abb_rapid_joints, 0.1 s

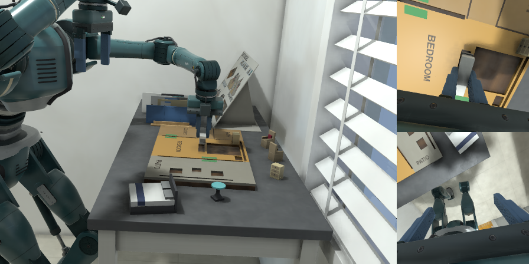R joints 110 41 -65 116 -57 115 -95, 316 -156 323, 0 0 -100, 0 -100 0, 110. L joints 88 36 -92 86 -94 92 -26, 517 199 70, -2 9 -100, 97 24 0, 19. Torso joints 328. Base. Camera 782 -1061 487, -21 93 -31, 97 24 7
T_ROB_R: MoveAbsJ [109.5,41.3,-65.1,115.9,-57.5,115.3,-94.6], vmax, fine, tool0;
T_ROB_R: g_MoveTo 110.0;
T_ROB_L: MoveAbsJ [88.0,36.1,-91.7,85.6,-93.6,91.7,-26.4], vmax, fine, tool0;
T_ROB_L: g_MoveTo 19.0;
Set_torso [328.5];
Set_base [0.0,0.0,0.0];

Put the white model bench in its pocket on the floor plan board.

T_ROB_L: MoveAbsJ [86.6,35.9,-92.4,85.2,-94.7,90.2,-27.0], vmax, fine, tool0;
T_ROB_L: g_MoveTo 9.1;
Set_base [-0.2,0.2,0.0];
